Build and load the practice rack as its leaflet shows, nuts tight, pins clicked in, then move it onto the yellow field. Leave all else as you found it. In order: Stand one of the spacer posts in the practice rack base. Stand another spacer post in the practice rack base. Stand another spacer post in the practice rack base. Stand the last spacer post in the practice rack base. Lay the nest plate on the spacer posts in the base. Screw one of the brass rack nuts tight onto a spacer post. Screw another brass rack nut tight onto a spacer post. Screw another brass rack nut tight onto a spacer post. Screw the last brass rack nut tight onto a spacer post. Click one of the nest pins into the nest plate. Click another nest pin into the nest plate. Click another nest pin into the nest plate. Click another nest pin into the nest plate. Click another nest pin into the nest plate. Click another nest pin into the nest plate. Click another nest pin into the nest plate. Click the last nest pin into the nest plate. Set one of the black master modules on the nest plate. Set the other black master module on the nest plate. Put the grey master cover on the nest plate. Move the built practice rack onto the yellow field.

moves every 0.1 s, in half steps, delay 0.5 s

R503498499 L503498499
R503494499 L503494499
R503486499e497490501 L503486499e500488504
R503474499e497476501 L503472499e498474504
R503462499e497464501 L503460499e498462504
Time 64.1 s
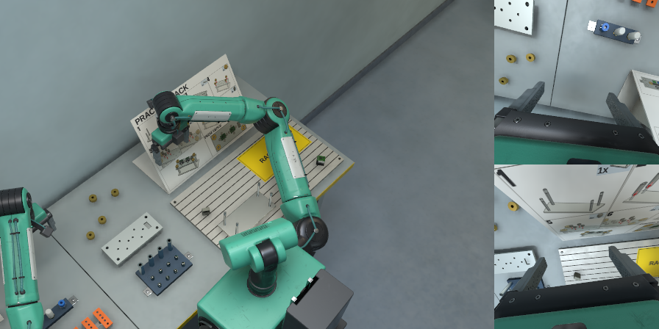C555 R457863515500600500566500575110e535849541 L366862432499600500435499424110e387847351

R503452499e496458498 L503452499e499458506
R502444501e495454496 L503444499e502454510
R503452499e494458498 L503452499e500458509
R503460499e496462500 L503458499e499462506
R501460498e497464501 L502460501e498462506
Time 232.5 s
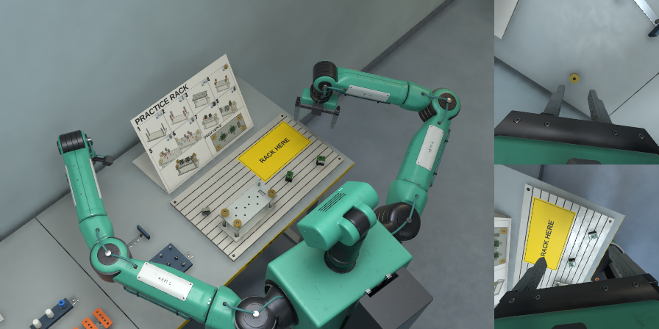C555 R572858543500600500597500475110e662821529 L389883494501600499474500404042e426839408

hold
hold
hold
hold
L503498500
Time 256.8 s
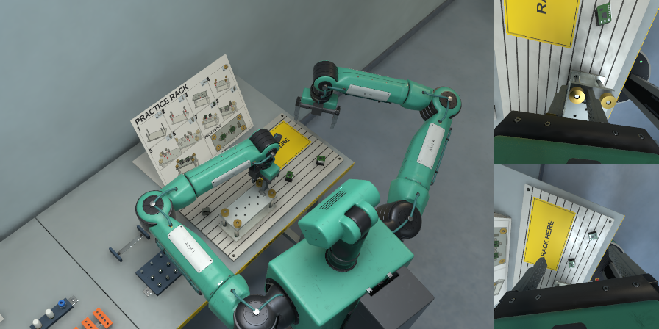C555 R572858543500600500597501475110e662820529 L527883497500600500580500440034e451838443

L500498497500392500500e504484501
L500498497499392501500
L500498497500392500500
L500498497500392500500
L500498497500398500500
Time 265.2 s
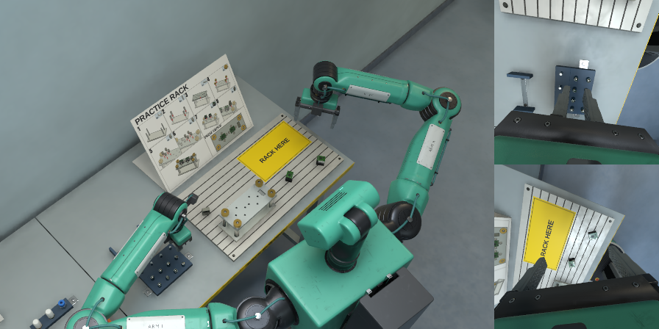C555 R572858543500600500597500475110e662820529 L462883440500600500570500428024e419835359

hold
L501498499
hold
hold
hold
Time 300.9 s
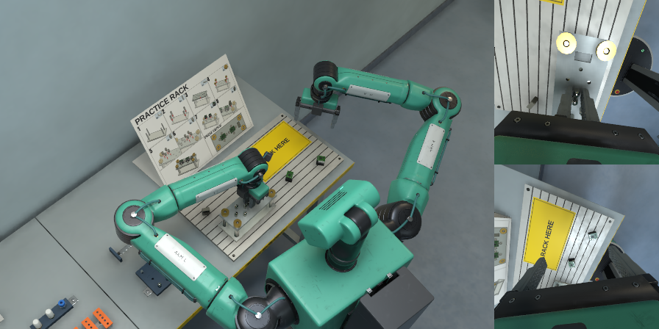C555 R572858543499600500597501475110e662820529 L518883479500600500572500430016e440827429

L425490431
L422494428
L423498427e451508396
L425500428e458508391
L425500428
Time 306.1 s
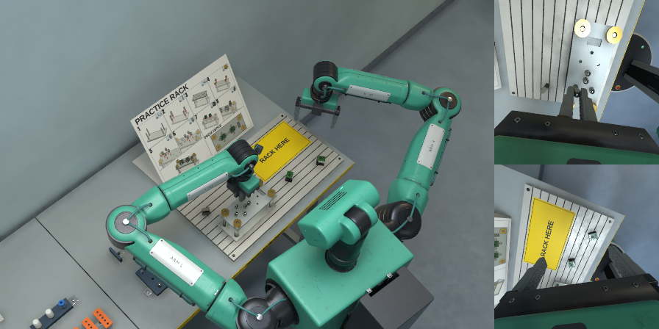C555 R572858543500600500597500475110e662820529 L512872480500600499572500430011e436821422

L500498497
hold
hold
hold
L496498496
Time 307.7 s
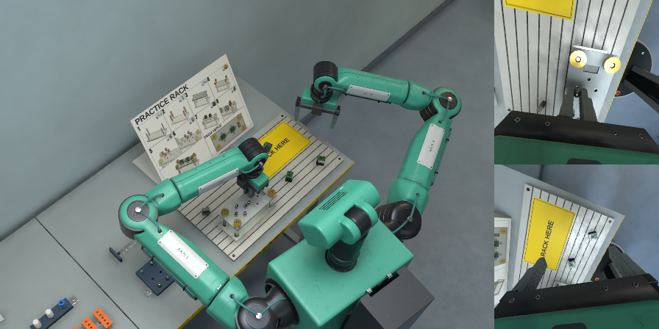C555 R572858543500600500597501475110e662820529 L518880486500600500572500430011e442825432

L499504499
L499498499
L500496497
hold
hold
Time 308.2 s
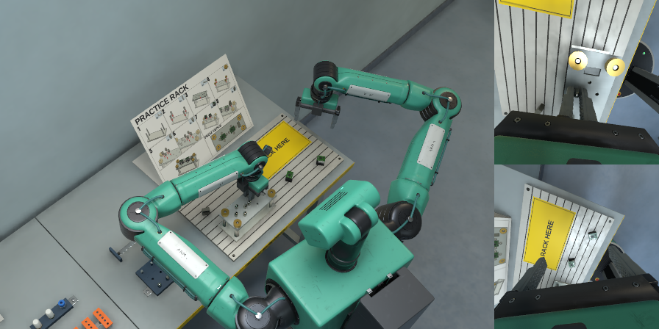C555 R572858543499600500597501475110e662820529 L518883486500600500572500430011e442827432

L499496499501500501514
L499496499500500500505
hold
hold
L498496496
L498478496
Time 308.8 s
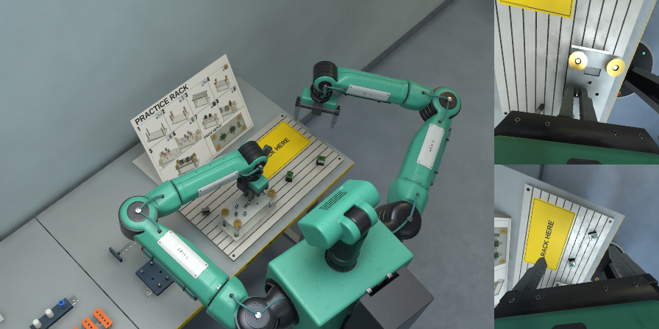C555 R572858543500600500597500475110e662820529 L518883486500600500572500430011e442827432

L494460489501500501509
L470462467
L445476442
L429488427
L426494421
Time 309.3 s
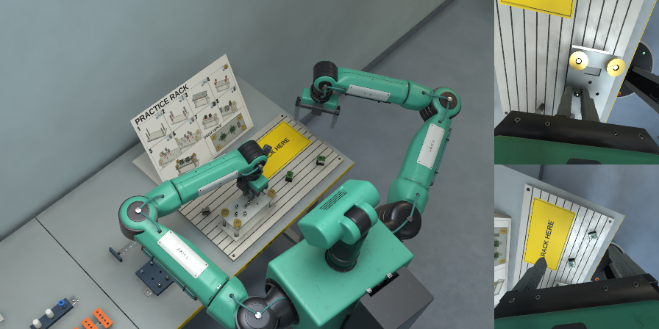C555 R572858543500600500597501475110e662820529 L518883486500600500572500430016e442827432

L427498423e449506402
L429500424499500499500e454508396
L427500423e458514389
L426500421e465520387
L426498421e474518384
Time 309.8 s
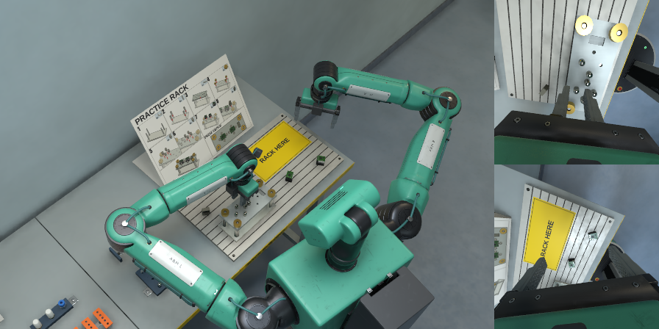C555 R572858543499600500597501475110e662820529 L508876475499600501572501430025e433824419

L427498423e480518379
L427498423e490520380
L426498424e499522380
L427500425e506522378
L430504425
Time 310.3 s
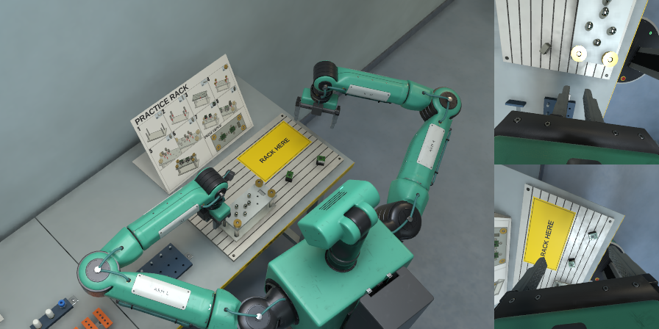C555 R572858543499600500597501475110e662820529 L487876455500600501572500430025e421827389

L439526433
L449552446
L472568469
L491570489
L500568497
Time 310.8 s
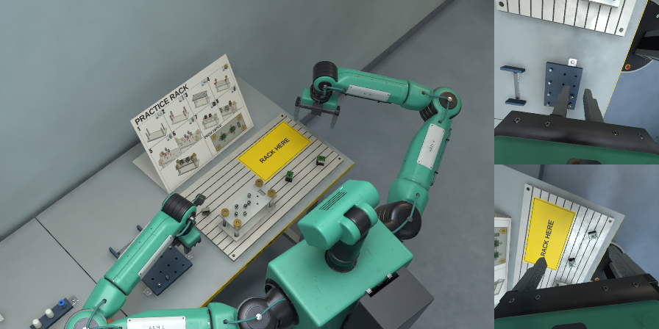C555 R572858543500600500597500475110e662820529 L467876434500600501572500430025e420833354

L501562499
L501550499
L501538499
L501520499
hold
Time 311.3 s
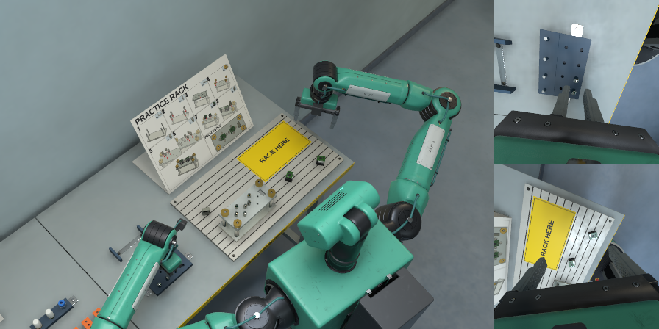C555 R572858543500600500597500475110e662820529 L456889423501600500572500430025e424840336

hold
L501498499
hold
L503498500
L504498501
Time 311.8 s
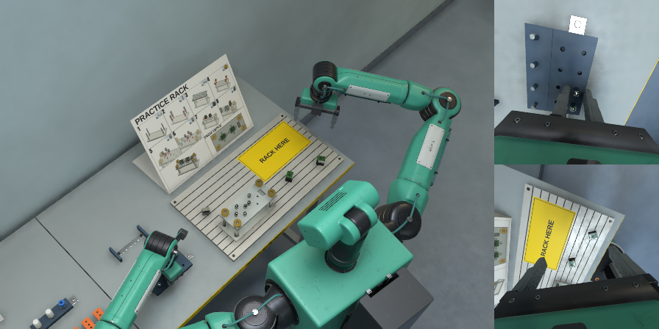C555 R572858543500600500597500475110e662820530 L456902423500600500572500430025e424844335

hold
hold
hold
L501498499500500500475
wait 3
L503486497
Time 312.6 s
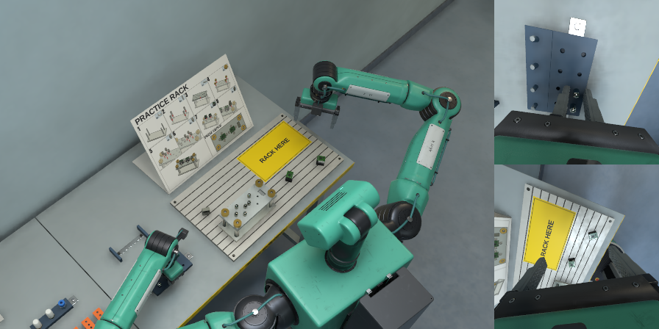C555 R572858543500600500597500475110e662820529 L456902423500600500572500430025e424844336

L503464497
L501436499e500480503
L501412499e499474504
L507398504e495472517
L518398513e490466537
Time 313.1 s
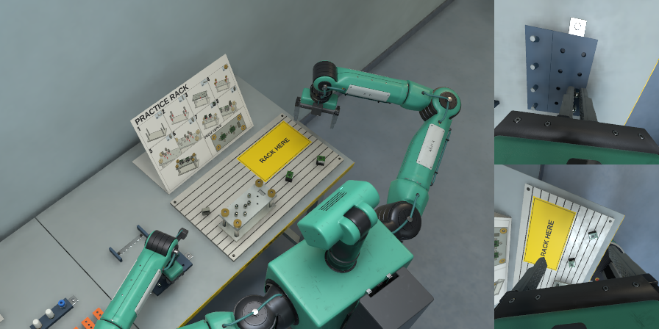C555 R572858543500600500597500475110e662820529 L456902423500600500572500430011e424844336

L537418531
L563454552
L581482566
L587494568
L585498567e499472626
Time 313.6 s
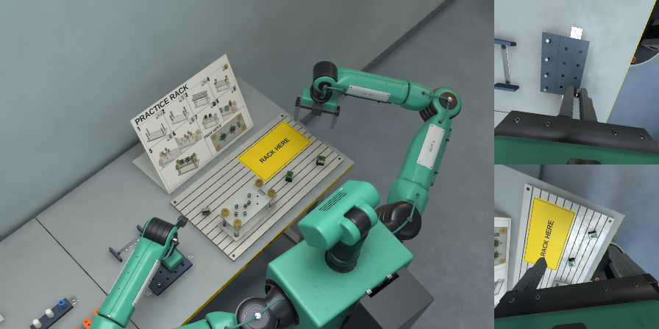C555 R572858543500600500597500475110e662820529 L457881424500600500572500430011e423839337

L585498567e509470627
L585498567e515474625
L585500567
L585500567
L585500567
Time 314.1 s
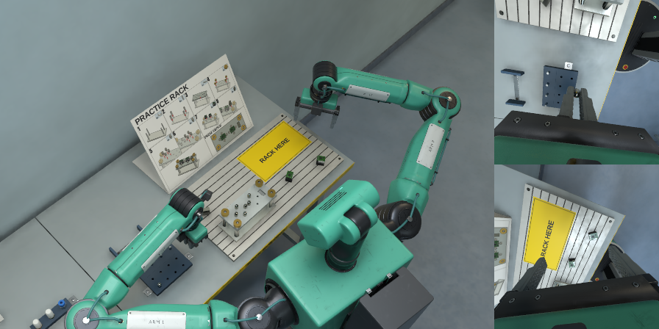C555 R572858543500600500597500475110e662820530 L476872439500600499572500430011e419830364

L584498568
L585498567e556482605
L584500566
L582502564
L566514552
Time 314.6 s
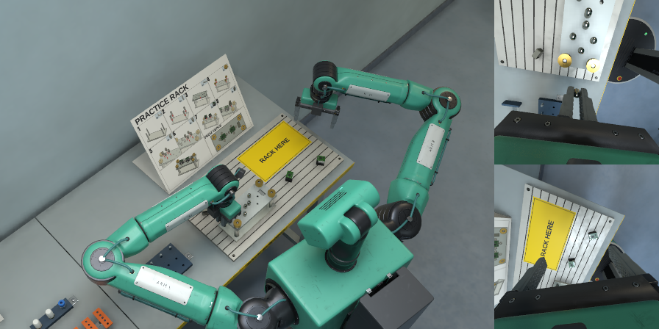C555 R572858543500600500597500475110e662820529 L499872458500600499572500430011e425823398

L538532529503500500500
L513534509
hold
L499502499
hold
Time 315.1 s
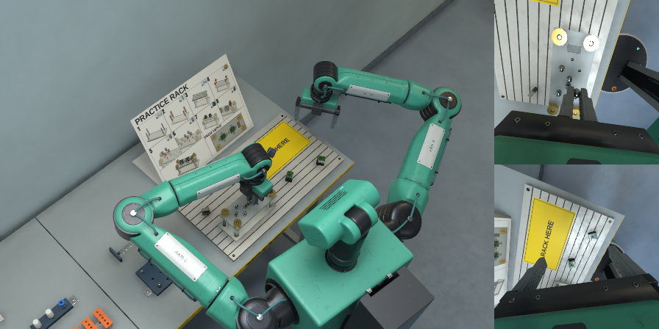C555 R572858543500600500597500475110e662820529 L522873477500600499572500430011e440819427

hold
L500508497
L498520496
L498522496
L497516497
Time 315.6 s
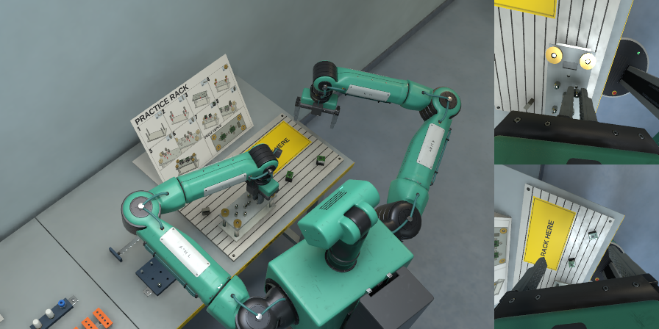C555 R572858543500600500597501475110e662820529 L525878480500600500572500430011e444822433

L500518497
L500524497
hold
hold
L500504497
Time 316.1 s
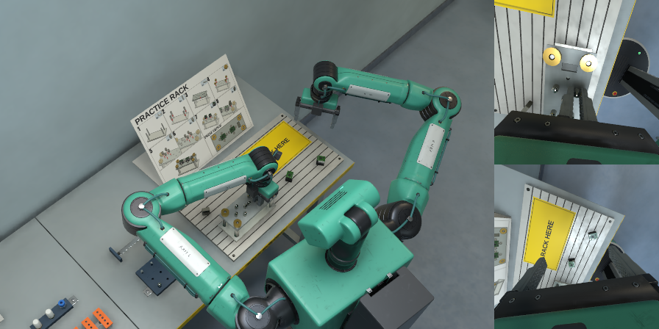C555 R572858543500600500597501475110e662820529 L525881480500600501572500430011e444824434

L500498497
hold
hold
L500498497
hold
hold
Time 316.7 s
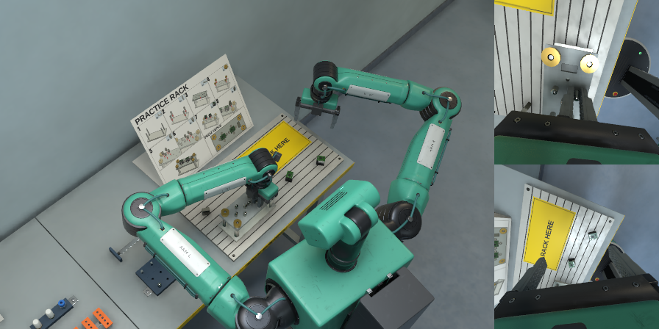C555 R572858543500600500597501475110e662820530 L525883479500600500572500430011e444825434

hold
hold
L498498496
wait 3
L500500497
L500502497
L500506497
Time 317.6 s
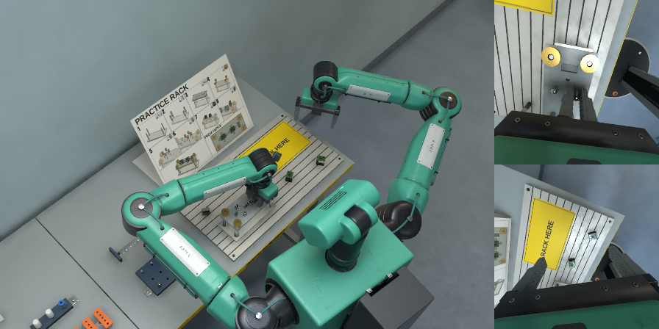C555 R572858543500600500597501475110e662820529 L525883479500600500572500430011e444825434

L500506497
hold
L500504497
hold
hold
L500504497
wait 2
L501506496
